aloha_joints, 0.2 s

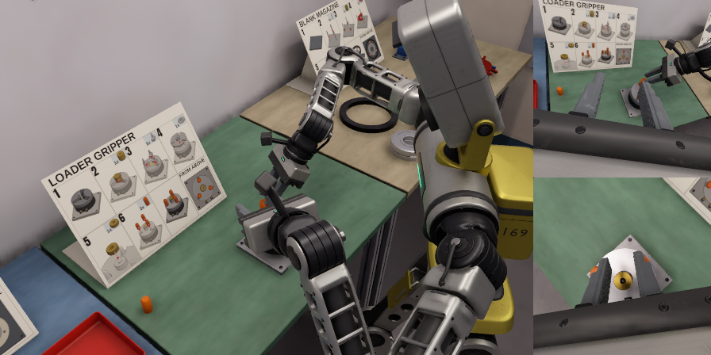R joints 95 43 -92 127 -115 71 61, 434 -74 169, 49 26 -83, 46 -89 0, 30. L joints 53 57 -3 117 -75 81 -2, 413 210 404, 50 -76 -41, -82 -57 4, 44. Torso joints 425. Base. Camera 306 822 990, 11 -76 -64, -99 -13 -1
[0.926, 0.998, -0.047, 2.050, -1.317, 1.417, -0.030, 0.40, 1.657, 0.755, -1.611, 2.214, -2.016, 1.234, 1.067, 0.27, 0.425, 0.000, 0.000, 0.000]

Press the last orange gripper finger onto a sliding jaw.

[1.016, 0.955, -0.241, 2.010, -1.533, 1.395, 0.053, 0.40, 1.636, 0.892, -1.611, 2.155, -1.971, 1.153, 0.877, 0.27, 0.425, 0.000, 0.000, 0.000]
